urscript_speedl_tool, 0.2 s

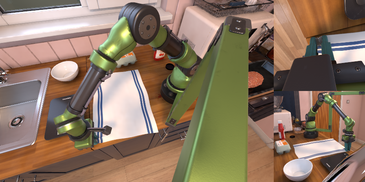R -188 523 114, 0 100 -1, -21 1 98, 14. Camera 537, 0 81 58, 100 0 0

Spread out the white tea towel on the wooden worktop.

speedl(in_tool([-0.001, 0.011, 0.000, -0.04, 0.01, 0.00]), a=5)
rq_move(227)
